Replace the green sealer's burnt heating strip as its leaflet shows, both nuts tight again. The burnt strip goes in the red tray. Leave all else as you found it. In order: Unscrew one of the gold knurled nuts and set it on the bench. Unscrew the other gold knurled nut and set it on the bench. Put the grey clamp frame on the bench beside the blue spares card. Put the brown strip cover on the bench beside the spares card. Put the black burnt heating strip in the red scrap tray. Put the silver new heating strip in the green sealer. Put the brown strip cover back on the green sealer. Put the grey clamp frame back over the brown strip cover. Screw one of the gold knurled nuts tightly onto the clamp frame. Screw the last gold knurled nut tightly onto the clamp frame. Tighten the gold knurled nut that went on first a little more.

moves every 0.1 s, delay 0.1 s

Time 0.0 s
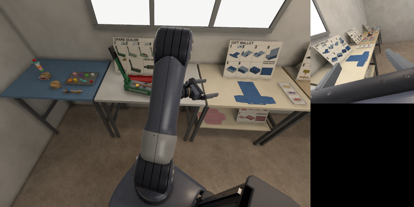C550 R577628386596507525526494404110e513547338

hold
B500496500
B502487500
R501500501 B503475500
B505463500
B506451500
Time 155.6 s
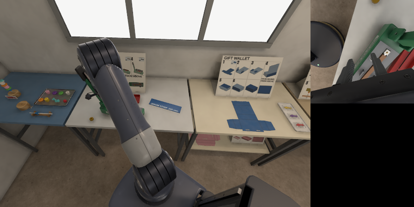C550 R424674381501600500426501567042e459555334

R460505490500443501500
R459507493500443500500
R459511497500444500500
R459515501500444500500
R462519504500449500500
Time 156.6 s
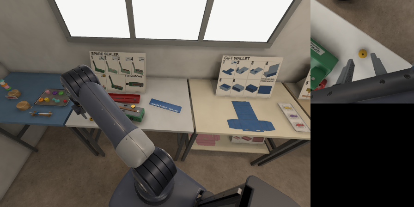C550 R391689380500600500432500426042e439577336

R501499500
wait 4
R501499500
hold
hold
R501506500500500500496
R501514500
R501518500
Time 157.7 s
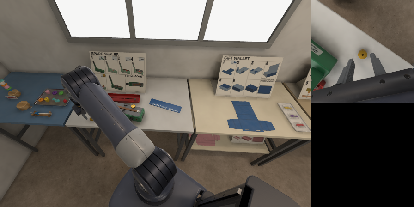C550 R391692380501600500432500427038e439580337

R500517500
R501514499
R501510499
hold
hold
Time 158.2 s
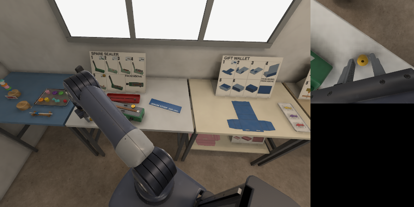C550 R391699380501600500432500427038e437584338

R500499500500500501475
hold
hold
R501499500
hold
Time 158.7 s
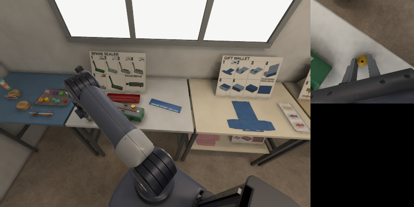C550 R391699380500600500432500427024e437584338

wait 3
R501493500
R501486500
R501484499
R501486499
R500492499
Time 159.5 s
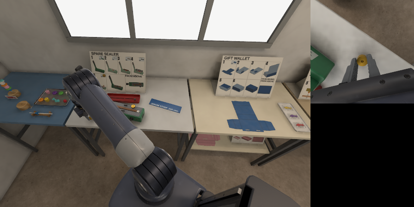C550 R391694380500600500432500427024e439580337

R500497500
hold
R501499500
R502498499500498500500
R507494499500490500500
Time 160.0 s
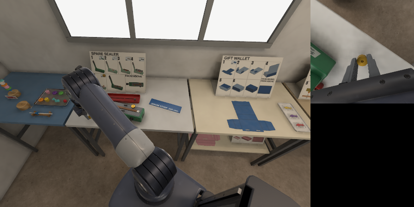C550 R391693380500600500433500426024e439579337

R513489499500480500500
R521483498500467500500
R528479497500455500500
R531478498500450500500
R533478500500446499500
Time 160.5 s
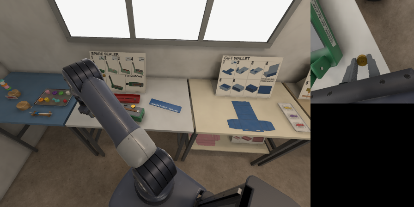C550 R401685379500600500483500401024e444571336

R532479501500445499500
R531482503500446500500
R531485506500445500500
R530488509500446500500
R529493513500446499500
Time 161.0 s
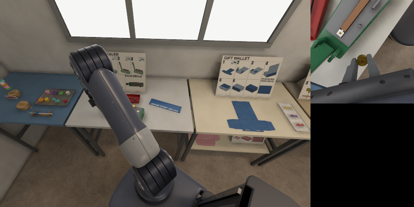C550 R419675382500600500582500442024e457558335

R528498516500446499500
R525502517500450500500
R522505515500456500500
R516508511501468500500
R509510506501482500500
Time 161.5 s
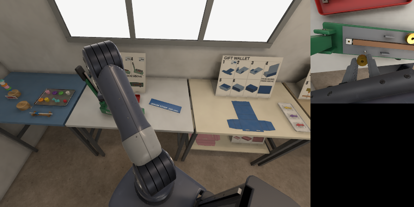C550 R431677390500600500598500522024e463559340

R505507502500492500500
hold
hold
hold
R500499499500499500500
R500500499
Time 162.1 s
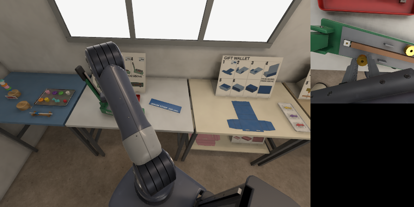C550 R432679391500600500596500529024e463560341

R501503499
R501506499
R501507499
R501507499
R501504500
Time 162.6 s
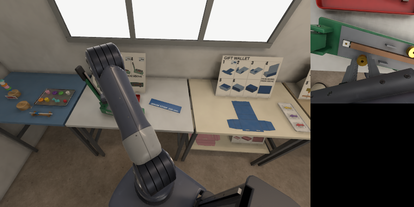C550 R432682391500600500596500529024e462561342

hold
hold
R501499500501525500500
R501499500501550500500
R501499500500560500500
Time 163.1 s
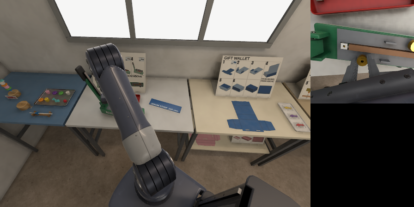C550 R432682391500600500600500493024e462562342

R501499500500559500500
R501499500500559500500
R501499500500558500500
R501499500501559500500
R501499500501558500500
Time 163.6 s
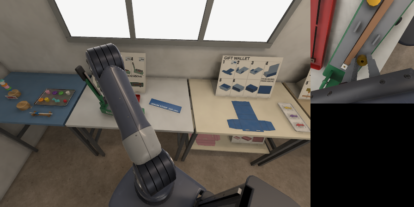C550 R432682391500600500539500408024e462562342

R501499500500560500500
R501499501500559500500
R501499501501559500500
R501499501501560500500
R501499501501560500500
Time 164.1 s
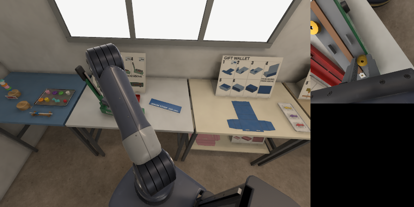C550 R432683391500600500434500425024e462562343

R501499501501558500500
R501499501501559500500
R501499501501560500500
R501499501501560500500
R501499501501559500500
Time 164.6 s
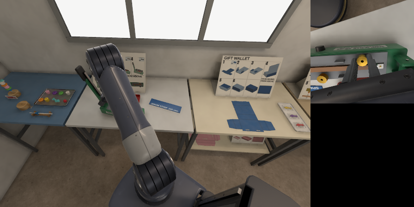C550 R432683391500600500403500526024e462562343

R501499501500559500500
R501499501500559500500
R501499501501559500500
R501499501501558500500
R501499501500559500500
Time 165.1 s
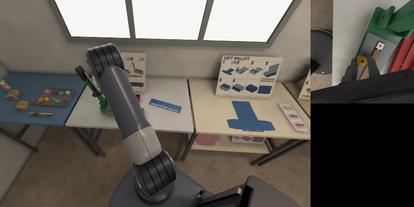C550 R432683391500600500468500595024e462562343

R501499501500560500500
R501499501500560500500
R501499500500556500500
R501498500500534500500
R501499500500512500514
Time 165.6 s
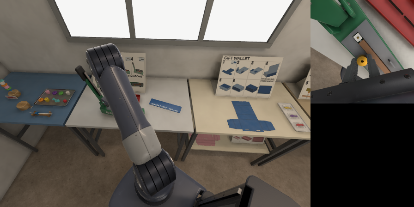C550 R432683391500600500568501573024e462562342

R501499500500502500508
hold
R501499500
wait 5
R500499499
hold
hold
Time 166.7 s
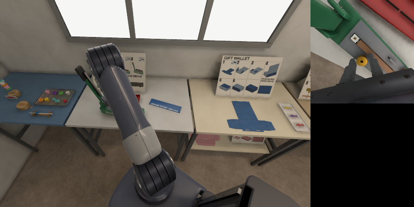C550 R432682391500600500570501572032e462562342

hold
R501500499
R501500498500496500500
R501499498500475500500
R500499499501453500500
R500499500501442500500
R501499500500441500500
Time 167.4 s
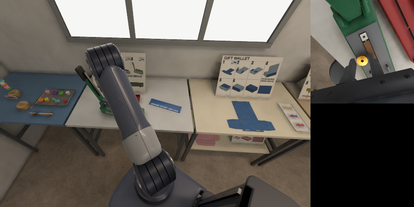C550 R432682390500600500519500598032e462561342

R501499499500441499500
R501500499500441500500
R500500499500440500500
R501499500500441500500
R500499499500441500500
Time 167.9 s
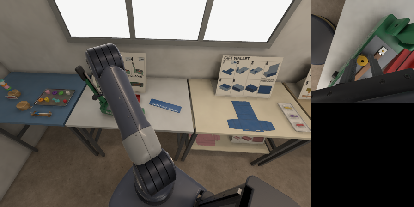C550 R432683390500600500420500560032e462561342

R501499500500441500500
R501500500500441500500
R501500499500442500500
R500499499500441499500
R500499500500441499500
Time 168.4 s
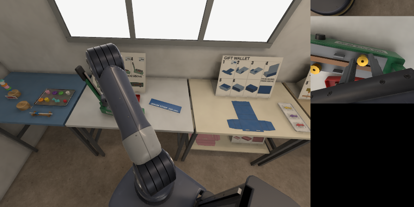C550 R432682390500600500410500456032e462562342

R500499500500440500500
R501499499500441500500
R501499499500440500500
R500500500500441500500
R501500500500440500500
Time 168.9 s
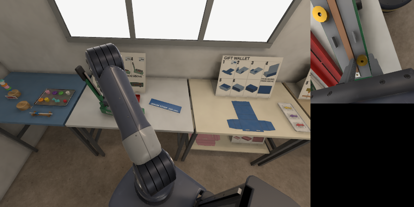C550 R432683391500600500500500400032e462562342

R501499499500441500500
R501499499500442500500
R500499499500441500500
R500499500500440500500
R500499500500440500500
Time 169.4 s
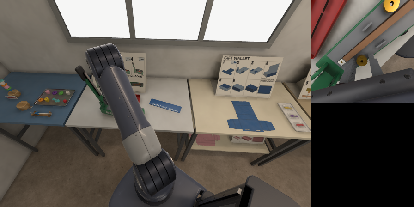C550 R432683390500600500584500446032e462562342

R501500500500442500500
R501499499500445500481
R501499499500466500500
R500499499500487500500
hold
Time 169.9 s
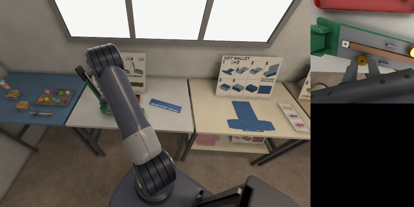C550 R432682390500600500596500529025e462562342

R501500500500504501500
R501500500500525501500
R501499500500547500500
R501499499500557500500
R501499499501559500500
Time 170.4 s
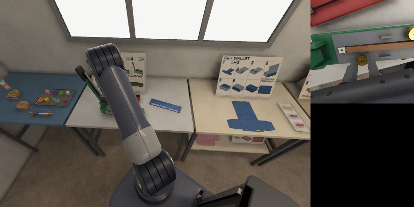C550 R432682391500600500596500471024e462562342

R501499499500558500500
R501499499500559500500
R501499499500560500500
R501499499500560500500
R501499499500560500500
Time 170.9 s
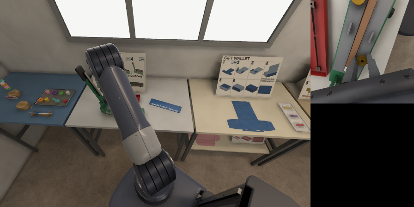C550 R432683390500600500519500402024e462562342

R501499499500560500500
R501499499500559500500
R501499499500559500500
R501499499500559500500
R501499499500558500500
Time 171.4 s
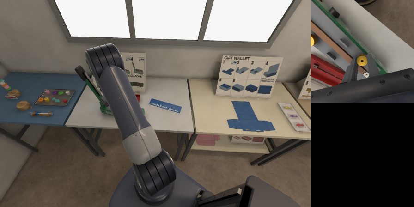C550 R432683390500600500419500441024e462562342

R501499499500558500500
R501499499500559500500
R501499499500560500500
R501499499500560500500
R501499499501560500500
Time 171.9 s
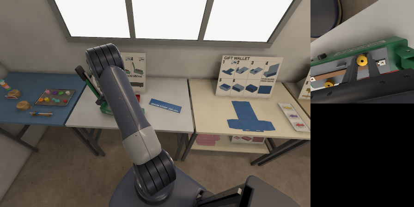C550 R432683390500600500411500546024e462562342

R501499499501559500500
R501499499500559500500
R501499499500559501500
R501499499500560501500
R501499499500559500500
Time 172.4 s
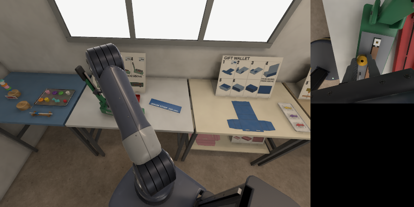C550 R432683390500600500502500600024e462562342

R501499499500559500500
R501499499500556500500
R501499499500536500500
R501499499500513500514
R501499499500502500508
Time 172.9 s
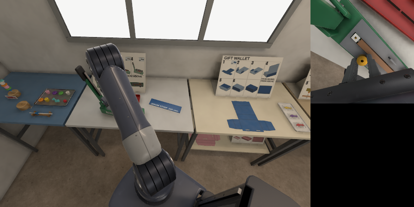C550 R432683390500600500570500571028e462562342

hold
R500499500
hold
hold
R500499499500475500500
R501499500500450500500
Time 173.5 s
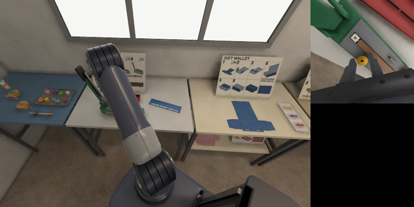C550 R432683390500600500559500581032e462562342

R501499500500441500500
R501499500500441500500
R500499499500441500500
R500499499500441500500
R501500499500440500500
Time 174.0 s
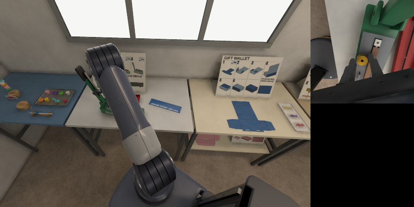C550 R432682390500600500464500593032e462562342

R501500500500441500500
R501499500500441500500
R500499499500442500500
R500499499500441500500
R501499499500440500500
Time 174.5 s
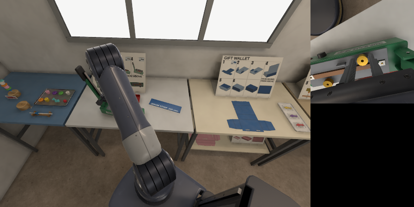C550 R432682390500600500400500498032e462562342

R501499500500441500500
R501500500500440500500
R500500499500440500500
R500499499500440500500
R501499500500442500500
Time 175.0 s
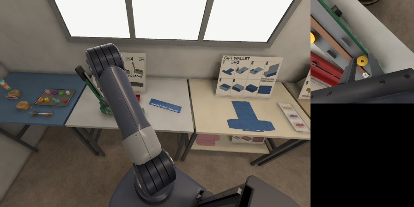C550 R432682390500600500458500409032e462561342

R501499500500442500500
R501500499500441500500
R500499499501441500500
R500499500501441500500
R501499500500440500500
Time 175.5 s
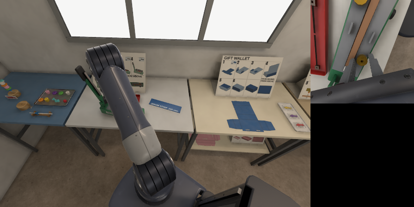C550 R432682391500600500562500421032e462561342

R501500499500440499500
R501499499500440500500
R500499499500442500500
R501499500500445500481
R500500500500465500500
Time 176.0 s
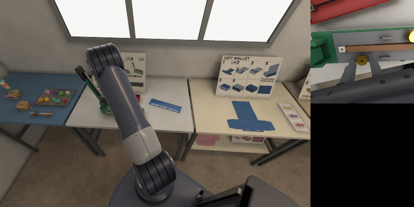C550 R432682390500600500598500519031e462562342

R501500500500488500500
hold
R501499499500504500500
R501499499500525500500
R501499499501547500500
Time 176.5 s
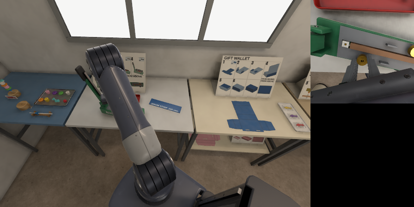C550 R432682390500600500599500514024e462562342

R501499499501557500500
R501499499500558501500
R501499499500559501500
R501499499500559500500
R501499499500558500500
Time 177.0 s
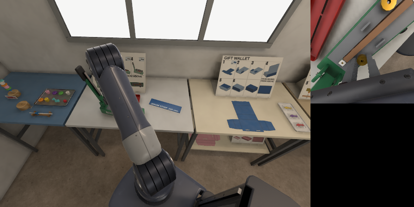C550 R432682390500600500558500418024e462562342

R501499499500559500500
R501499499500559500500
R501499499500559500500
R501499499500558500500
R501499499500559500500
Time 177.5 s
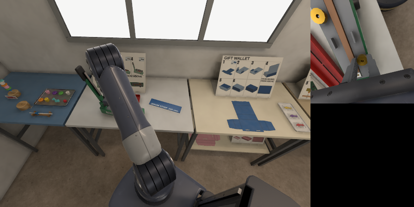C550 R432683390500600500463500407024e462562342

R501499499500559500500
R501499499500560500500
R501499499500560500500
R501499499500560500500
R501499499500560500500
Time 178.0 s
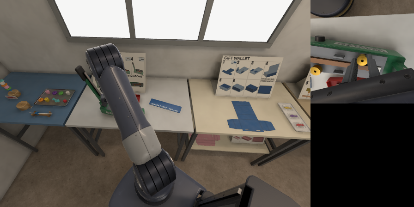C550 R432683390500600500400500503024e462562342

R501499499500560500500
R501499499500560500500
R501499499500560500500
R501499499500559500500
R501499499500559500500
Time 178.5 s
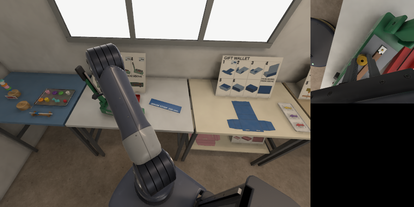C550 R432683390500600500459500591024e462562342

R501499499500558500500
R501499499500559500500
R501499499500559500500
R501499499500555500500
R501499499500535500500
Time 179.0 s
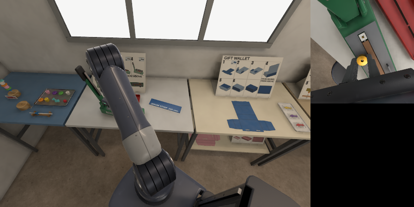C550 R432683390500600500561500579024e462562342

R501499499500513500515
R501499499500502500508
hold
R500499500
R500499500
hold
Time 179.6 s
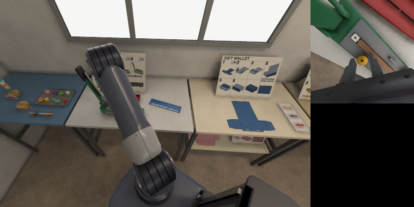C550 R432683390500600500569500572032e462562342

hold
R501499500500476500500
R501499500500451500500
R500499499500442500500
R500499499500441500500
R501499499500440500500
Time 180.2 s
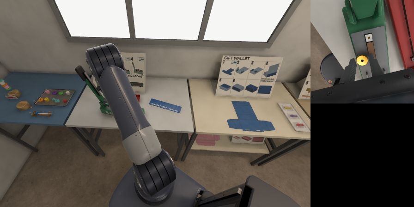C550 R432682390500600500496500600032e462562342

R501499500500442500500
R501500500500441500500
R500500499500440500500
R500499499500441500500
R500499500500441500500
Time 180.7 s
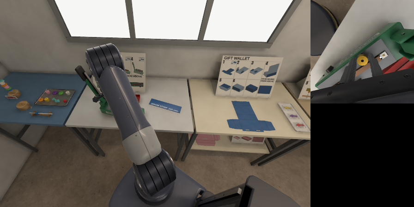C550 R432682390500600500409500541032e462562342

R501499500500442500500
R501499499500440500500
R501499499500441500500
R501500499500441500500
R501500500500440500500
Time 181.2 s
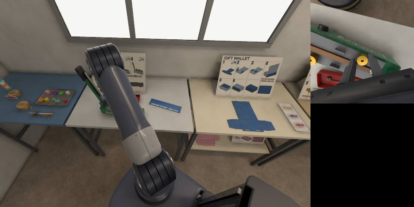C550 R432682390500600500423500437032e462561342

R500500500500441500500
R500499499500442500500
R501499499500440499500
R501499499500441499500
R500499500500440500500
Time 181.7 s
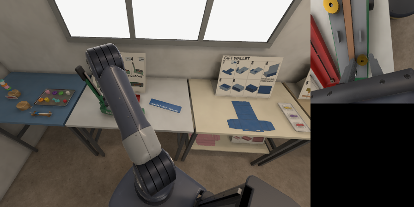C550 R432683390501600500522500402032e462562342

R500499500500441500500
R501499500500442500500
R501500499500441500500
R501500499500441500500
R500499499500441500500
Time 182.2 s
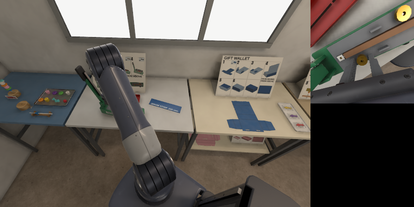C550 R432683390500600500597500476032e462562342

R500499500500444500481
R501499500500465500500
hold
R501499499500498501500
R501499499500504501500
